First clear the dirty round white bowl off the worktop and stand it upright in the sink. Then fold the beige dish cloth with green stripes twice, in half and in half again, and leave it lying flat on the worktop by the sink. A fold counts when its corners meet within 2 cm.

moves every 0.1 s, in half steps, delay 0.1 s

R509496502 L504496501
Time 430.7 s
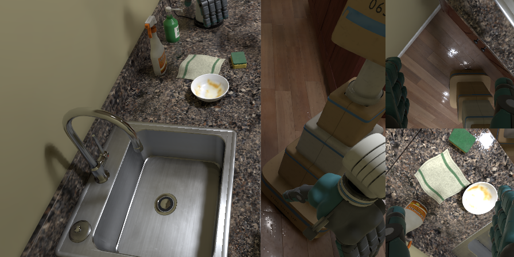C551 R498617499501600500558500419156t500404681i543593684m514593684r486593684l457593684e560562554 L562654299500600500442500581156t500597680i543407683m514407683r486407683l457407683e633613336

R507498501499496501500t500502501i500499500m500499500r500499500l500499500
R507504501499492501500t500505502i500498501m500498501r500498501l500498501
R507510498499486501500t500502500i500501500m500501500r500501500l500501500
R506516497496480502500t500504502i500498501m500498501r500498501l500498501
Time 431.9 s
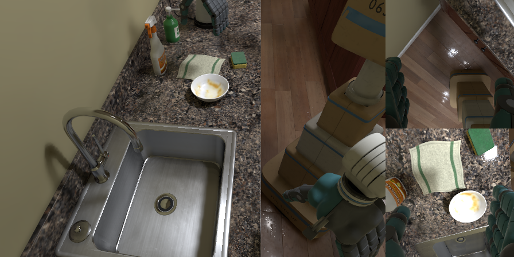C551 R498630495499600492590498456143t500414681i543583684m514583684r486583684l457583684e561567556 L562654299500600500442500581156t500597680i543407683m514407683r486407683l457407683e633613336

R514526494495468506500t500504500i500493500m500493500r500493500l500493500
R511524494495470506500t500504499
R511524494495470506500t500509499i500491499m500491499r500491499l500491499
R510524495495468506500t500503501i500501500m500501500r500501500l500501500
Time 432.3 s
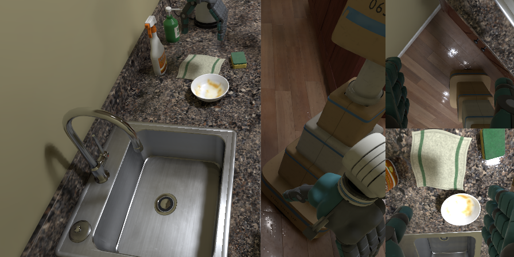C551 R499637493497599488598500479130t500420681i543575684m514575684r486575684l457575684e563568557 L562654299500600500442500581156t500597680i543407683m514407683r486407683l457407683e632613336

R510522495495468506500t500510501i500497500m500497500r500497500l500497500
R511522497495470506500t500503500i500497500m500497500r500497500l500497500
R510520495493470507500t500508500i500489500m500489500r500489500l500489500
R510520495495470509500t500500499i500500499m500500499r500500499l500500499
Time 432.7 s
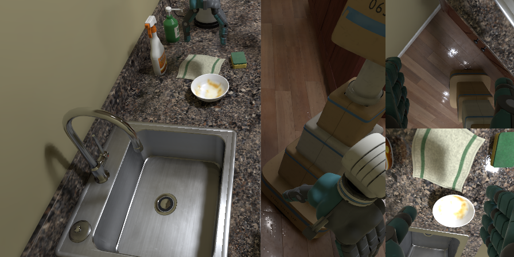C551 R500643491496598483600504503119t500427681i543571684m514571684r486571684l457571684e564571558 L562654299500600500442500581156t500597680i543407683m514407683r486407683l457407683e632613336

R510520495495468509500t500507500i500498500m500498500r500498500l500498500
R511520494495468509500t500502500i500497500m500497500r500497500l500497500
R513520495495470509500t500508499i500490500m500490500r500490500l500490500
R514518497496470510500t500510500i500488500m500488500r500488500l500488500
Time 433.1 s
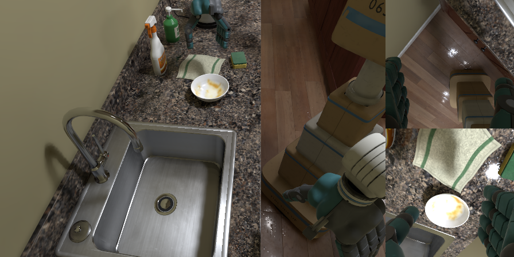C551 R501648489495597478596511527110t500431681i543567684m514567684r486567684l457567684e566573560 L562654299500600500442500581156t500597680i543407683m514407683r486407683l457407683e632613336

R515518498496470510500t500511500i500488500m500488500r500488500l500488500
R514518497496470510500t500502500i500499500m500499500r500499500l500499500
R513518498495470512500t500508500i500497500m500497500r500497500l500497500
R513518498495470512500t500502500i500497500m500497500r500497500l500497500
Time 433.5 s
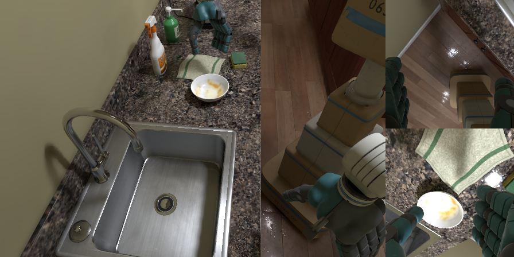C551 R503654488494596474586519548092t500439681i543557684m514557684r486557684l457557684e568575561 L562654299500600500442500581156t500597680i543407683m514407683r486407683l457407683e632613336

R515518498495470512500t500507500i500491500m500491500r500491500l500491500
R517518496496470510500t500511500i500489500m500489500r500489500l500489500
R517518496496470513500t500511500i500489500m500489500r500489500l500489500
R515518498496470513500t500511500i500495500m500495500r500495500l500495500
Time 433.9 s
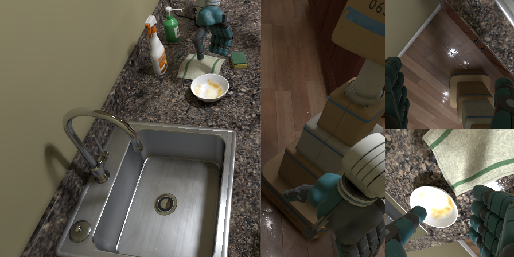C551 R505659487492595469570527566076t500446681i543548684m514548684r486548684l457548684e570576562 L562654299500600500442500581156t500597680i543407683m514407683r486407683l457407683e632613336

R516514501496472513500t500511500i500495500m500495500r500495500l500495500
R514514499496472513500t500505500i500495500m500495500r500495500l500495500
R514512497498472514500t500505500i500495500m500495500r500495500l500495500
R514514497498472514500t500505500i500495500m500495500r500495500l500495500
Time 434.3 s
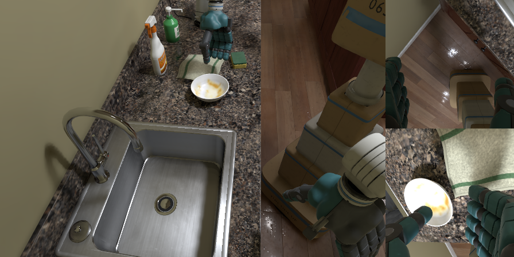C551 R508663486490593464551535578061t500455681i543541684m514541684r486541684l457541684e573578564 L562654299500600500442500581156t500597680i543407683m514407683r486407683l457407683e632613336

R514512499496472513500t500506500i500494500m500494500r500494500l500494500
R514508499496476513500t500506500i500494500m500494500r500494500l500494500
R513504501499482510500t500506500i500494500m500494500r500494500l500494500
R510502501499488507500t500506500i500495500m500495500r500495500l500495500
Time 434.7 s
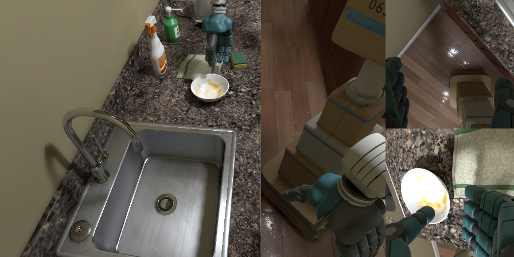C551 R510667485488591460529541586048t500460681i543534684m514534684r486534684l457534684e576580566 L562654299500600500442500581156t500597680i543407683m514407683r486407683l457407683e632613336

R509500502499492504500t500503499i500499500m500499500r500499500l500499500
R507496501t500508498i500497499m500497499r500497499l500497499
Rt500503500i500499500m500499500r500499500l500499500
Rt500502500
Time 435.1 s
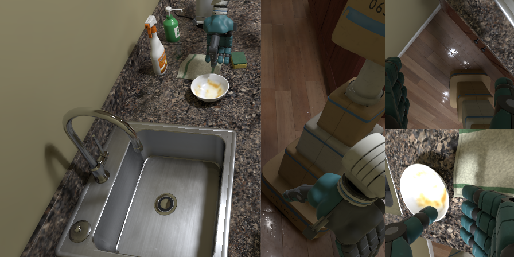C551 R511668485488591459525542587039t500466680i543531684m514531684r486531684l457531684e576579566 L562654299500600500442500581156t500597680i543407683m514407683r486407683l457407683e632613336

hold
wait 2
R506492503
R507490504
hold
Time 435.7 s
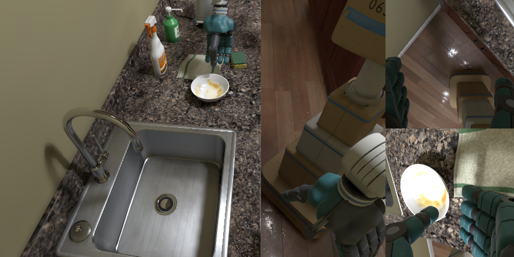C551 R511667485488591459525542587039t500466680i543531684m514531684r486531684l457531684e576579566 L562654299500600500442500581156t500597680i543407683m514407683r486407683l457407683e632613336

hold
hold
R504500498
R504504496
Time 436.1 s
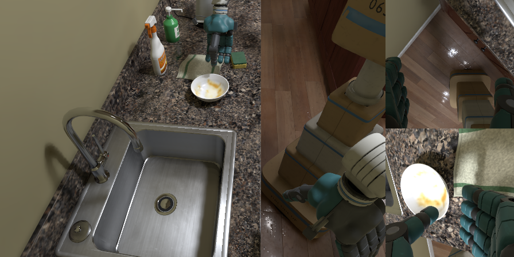C551 R511667485488591459525542587039t500466680i543531684m514531684r486531684l457531684e576579566 L562654299500600500442500581156t500597680i543407683m514407683r486407683l457407683e632613336

R501510493
R501516490
R499522486
R497524486
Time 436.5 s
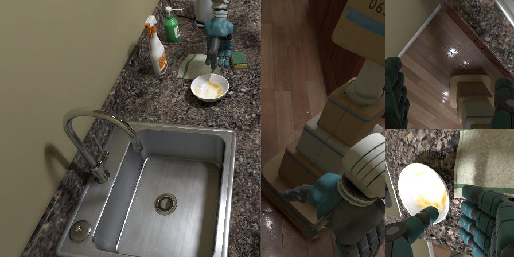C551 R510671483488591459525542587039t500466680i543531684m514531684r486531684l457531684e577587565 L562654299500600500442500581156t500597680i543407683m514407683r486407683l457407683e632613336

R497524486
R499526486
R501528487
R501526487
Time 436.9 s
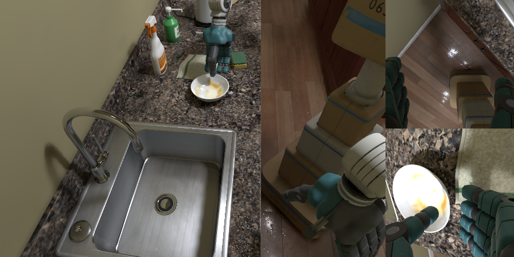C551 R509678480488591459525542587039t500466680i543531684m514531684r486531684l457531684e579601561 L562654299500600500442500581156t500597680i543407683m514407683r486407683l457407683e632613336

R501524487
R498520487
R498514490
R500508494
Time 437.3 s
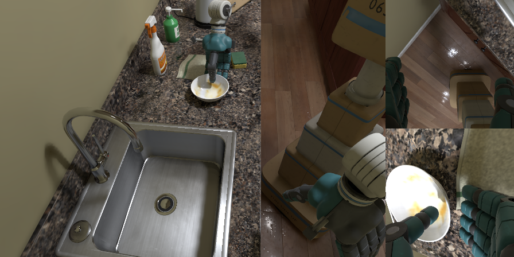C551 R508684477488591459525542587039t500466680i543531684m514531684r486531684l457531684e581611557 L562654299500600500442500581156t500597680i543407683m514407683r486407683l457407683e632613336

R501502496
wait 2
R504496501
Rt500505500i500495500m500495500r500495500l500495500
hold
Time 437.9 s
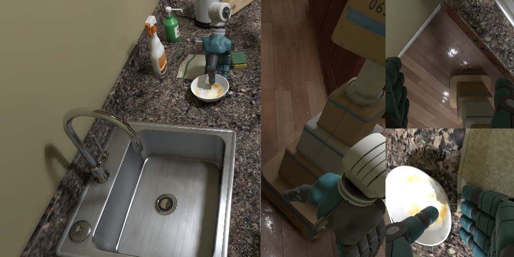C551 R508685476488591459525542587039t500466680i543531684m514531684r486531684l457531684e581614555 L562654299500600500442500581156t500597680i543407683m514407683r486407683l457407683e632613336

Rt500505500i500495500m500495500r500495500l500495500
Rt500505500i500495500m500495500r500495500l500495500
Rt500505500i500495500m500495500r500495500l500495500
Rt500505500i500495500m500495500r500495500l500495500
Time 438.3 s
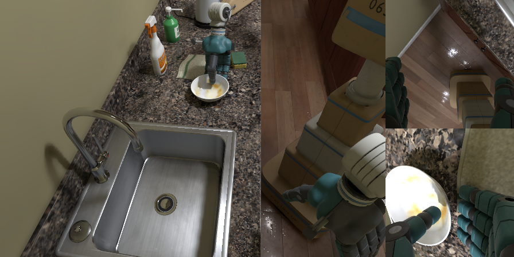C551 R508685476488591459526542587027t500472680i543524684m514524684r486524684l457524684e581614555 L562654299500600500442500581156t500597680i543407683m514407683r486407683l457407683e632613336

Rt500505500i500495500m500495500r500495500l500495500
Rt500505500i500495500m500495500r500495500l500495500
Rt500505500i500495500m500495500r500495500l500495500
Rt500505500i500495500m500495500r500495500l500495500
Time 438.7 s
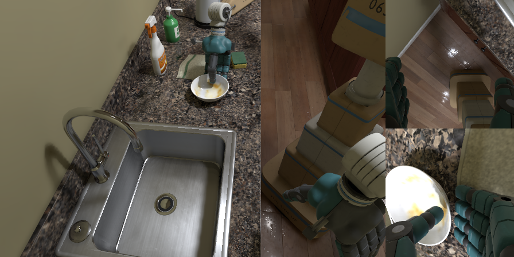C551 R508685476488591459526542587018t500476680i543519684m514519684r486519684l457519684e581614555 L562654299500600500442500581156t500597680i543407683m514407683r486407683l457407683e632613336

Rt500505500i500495500m500495500r500495500l500495500
Rt500505500i500495500m500495500r500495500l500495500
Rt500505500i500495500m500495500r500495500l500495500
Rt500505500i500495500m500495500r500495500l500495500
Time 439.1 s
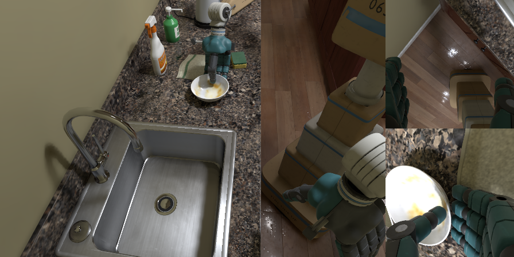C551 R508685476488591459526542587007t500481680i543513684m514513684r486513684l457513684e581614555 L562654299500600500442500581156t500597680i543407683m514407683r486407683l457407683e632613336

Rt500505500i500495500m500495500r500495500l500495500
Rt500501500i500499500m500499500r500499500l500499500
Rt500505498i500499499m500499499r500499499l500499499
Rt500512494i500496497m500496497r500496497l500496497
Rt500519490i500492496m500492496r500492496l500492496
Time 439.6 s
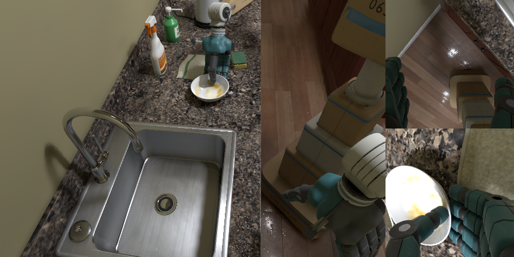C551 R508685476488591459526542587000t500485680i543509683m514509683r486509683l457509683e581614555 L562654299500600500442500581156t500597680i543407683m514407683r486407683l457407683e632613336

hold
hold
R503490500t500517492m500492497r500492497
R501486499
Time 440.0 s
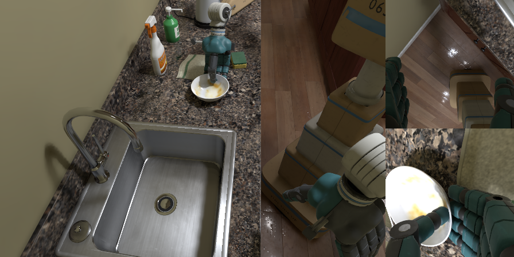C551 R508685476488591459526542587000t500487679i543508683m514508683r486508683l457508683e581614555 L562654299500600500442500581156t500597680i543407683m514407683r486407683l457407683e632613336

R501480499
R503476497
R503472497
R503470494
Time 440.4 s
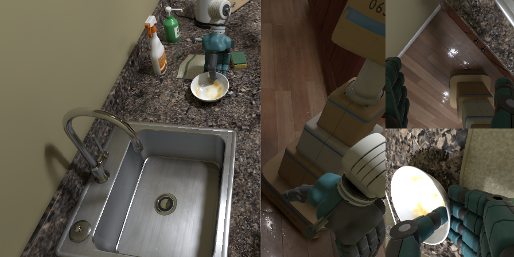C551 R508681476488591460526542587000t500486679i543508683m514508683r486508683l457508683e579611556 L562654299500600500442500581156t500597680i543407683m514407683r486407683l457407683e632613336

R503466494
R503466494
R501470496497500500500
R500476497
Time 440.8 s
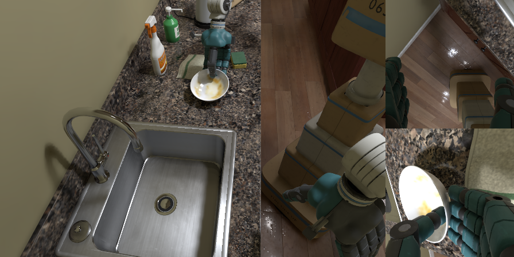C551 R508676475488591460526542587000t500486679i543508683m514508683r486508683l457508683e577607557 L562654299500600500442500581156t500597680i543407683m514407683r486407683l457407683e632613336

R501480499
R503484500
R506488500
hold
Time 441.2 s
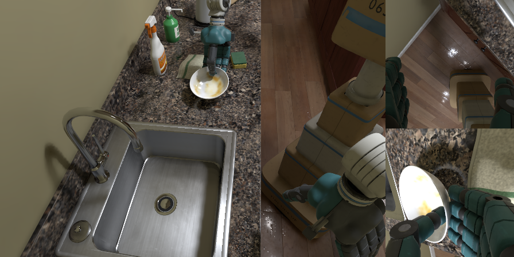C551 R507673474488591459526542587000t500486679i543508683m514508683r486508683l457508683e576604558 L562654299500600500442500581156t500597680i543407683m514407683r486407683l457407683e632613336

hold
hold
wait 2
R501496499
hold
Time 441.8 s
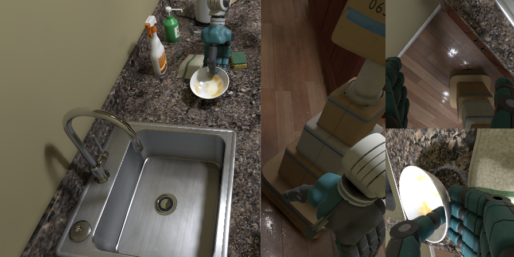C551 R508673474489591459526542587000t500486679i543508683m514508683r486508683l457508683e576604558 L562654299500600500442500581156t500597680i543407683m514407683r486407683l457407683e632613336

hold
hold
R503492494
R499488483
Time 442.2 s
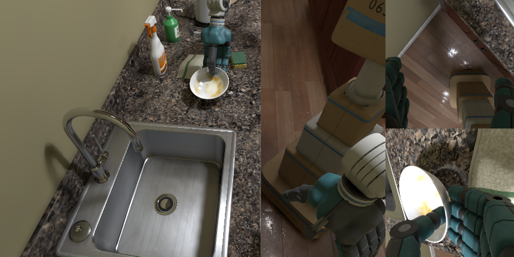C551 R507673474489591459526542587000t500486679i543508683m514508683r486508683l457508683e576605558 L562654299500600500442500581156t500597680i543407683m514407683r486407683l457407683e632613336

R495486470
R493484461
R489482449
R489478444
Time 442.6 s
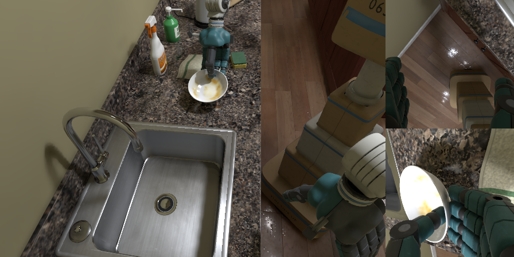C551 R506671467489591459526542587000t500486679i543508683m514508683r486508683l457508683e574610553 L562654299500600500442500581156t500597680i543407683m514407683r486407683l457407683e632613336

R491480442
R492484441500500503500
R492488438
R492490438
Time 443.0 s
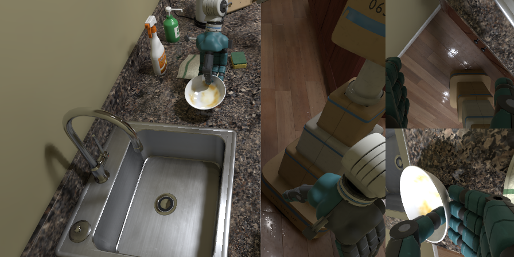C551 R503669454488591460526542587000t500486679i543508683m514508683r486508683l457508683e569621541 L562654299500600500442500581156t500597680i543407683m514407683r486407683l457407683e632613337

R492492441
R493492442
R493490442
R493492442
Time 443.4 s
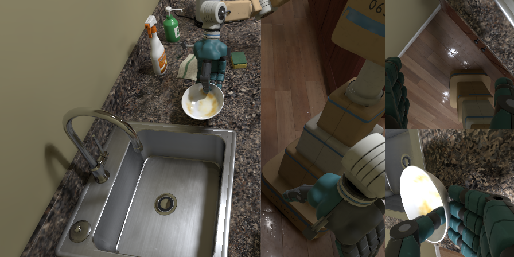C551 R500668441488591460525542587000t500486679i543508683m514508683r486508683l457508683e566630526 L562654299500600500442500581156t500597680i543407683m514407683r486407683l457407683e632614337

R493494442
R493496442
R489496441
R488496442
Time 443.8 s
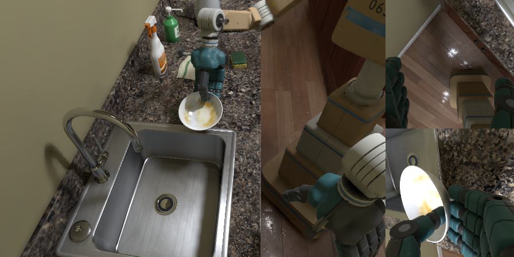C551 R498668428488591460525542587000t500486679i543508683m514508683r486508683l457508683e563635511 L562654299500600500442500581156t500597680i543407683m514407683r486407683l457407683e633614337

R488494442
R489492444
R489492444
R491490442
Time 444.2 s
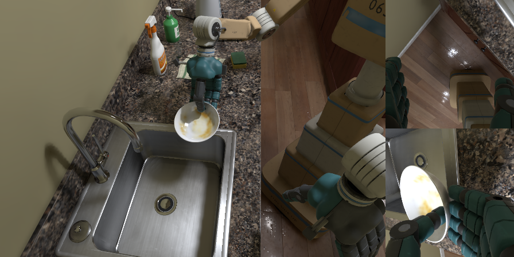C551 R494668414488591460525542587000t500486679i543508683m514508683r486508683l457508683e561636493 L562654299500600500442500581156t500597680i543407683m514407683r486407683l457407683e633614337

R489490441
R489490441
R491492442
R491492442
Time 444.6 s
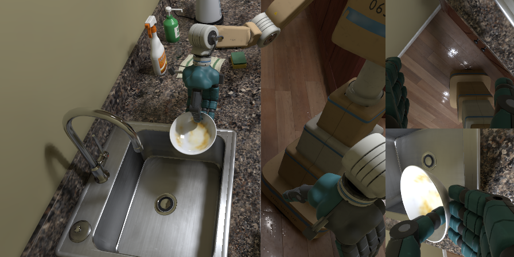C551 R491668403488591460525542587000t500486679i543508683m514508683r486508683l457508683e559635483 L562654299500600500442500581156t500597680i543407683m514407683r486407683l457407683e633614337

R491492442
R492492441
R492492441
R490494440
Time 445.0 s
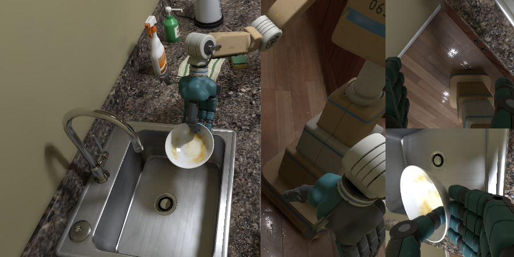C551 R488668390488591460526541587000t500486679i543508683m514508683r486508683l457508683e557631470 L562654299500600500442500581156t500597680i543407683m514407683r486407683l457407683e633614337

R489494438
R489494441
R489492444
R491490448
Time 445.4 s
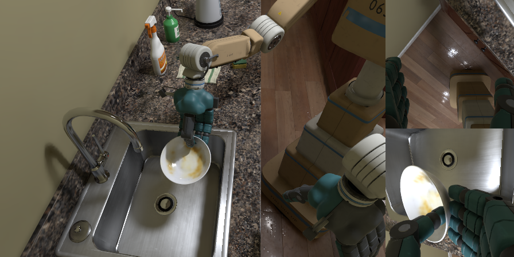C551 R485668376488591460525541587000t500486679i543508683m514508683r486508683l457508683e555624458 L562654299500600500442500581156t500597680i543407683m514407683r486407683l457407683e633614337

R491490454
R493492461
R497492468
R501492479
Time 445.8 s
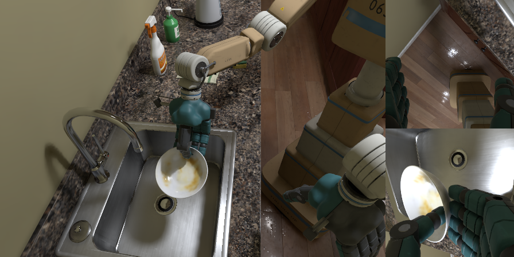C551 R482668366488591460525541587000t500486679i543508683m514508683r486508683l457508683e553615449 L562654299500600500442500581156t500597680i543407683m514407683r486407683l457407683e633614337

R501492493
hold
hold
R504496504 L503498503
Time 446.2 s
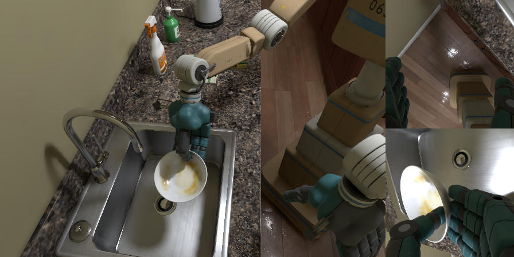C551 R482667363488591460525542587000t500486679i543508683m514508683r486508683l457508683e553613446 L563654299500600500442500581156t500597680i543407683m514407683r486407683l457407683e633614337

R503506506e494490489 L503506503e490496499
R503518506e491502489 L503518503e490508499
R503528503e493514490 L503530503e490520499
R503536503e494520489 L503538503e490528499
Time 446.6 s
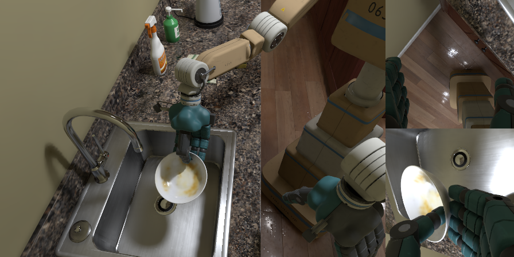C551 R482671364488591460525542587000t500486679i543508683m514508683r486508683l457508683e553615446 L563657299500600500442500581156t500597680i543407683m514407683r486407683l457407683e633616337

R504544504e494524489 L503546503e492532500
R504540504e494524489 L503542503e490530499
R506534503e494524489 L503538503e489528498
R506530503e493522490 L503534503e489526498
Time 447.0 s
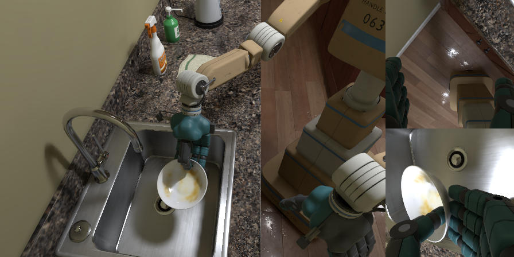C551 R481682363488591460526542587000t500486679i543508683m514508683r486508683l457508683e553624446 L563667299500600500442500581156t500597680i543407683m514407683r486407683l457407683e633626337

R506530505e493522490 L503532503e489526498
R504532504e493522490 L503534503e489526498
R504532504e493522490 L503534503e489528498
R504532504e493522490 L503534503e489528498
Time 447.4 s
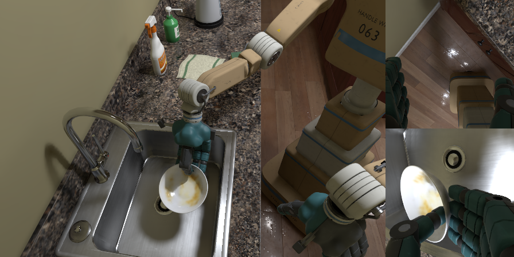C551 R482690363488591460525542587000t500486679i543508683m514508683r486508683l457508683e553632446 L563676299500600500442500581156t500597680i543407683m514407683r486407683l457407683e633634337

R504530504e493522490 L503532503e489526498
R504530504e493522490 L503532503e489526498
R504530504e493522490 L503532503e489526498
R503528503e493522490 L501530501e489526498
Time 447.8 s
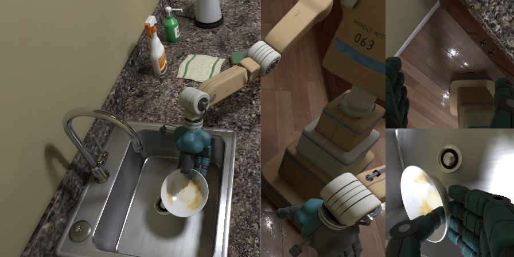C551 R482698364488591460525542587000t500486679i543508683m514508683r486508683l457508683e553641446 L563684299500600500442500581156t500597680i543407683m514407683r486407683l457407683e633643337

R503532503e493524490 L501534501e490528496
R503532503e493526490 L503534503e490530496
R504530504e493528490 L503534503e490530496
R504530504e493528490 L503534503e490530496
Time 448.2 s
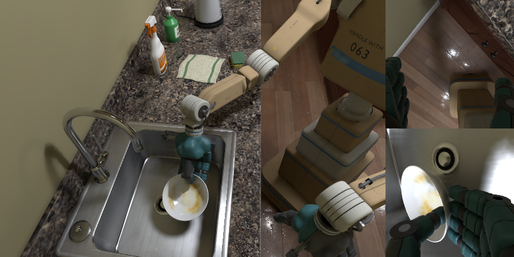C551 R482706363488591460526542587000t500486679i543508683m514508683r486508683l457508683e552650446 L563692299500600500442500581156t500597680i543407683m514407683r486407683l457407683e633651336

R504532504e493528490 L503534503e490530496
R503532503e493528490 L503534503e490530496
R503530503e493528490 L501532501e490530496
R503522503e491528492 L501524501e488528495
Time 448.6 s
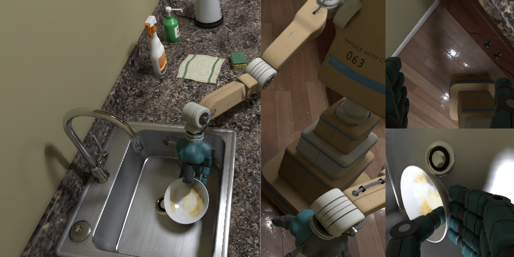C551 R482714364488591460525542587000t500486679i543508683m514508683r486508683l457508683e552659446 L563700299500600500442500581156t500597680i543407683m514407683r486407683l457407683e633660336

R503512503e491520492 L501512501e487518493
hold
hold
R506492503
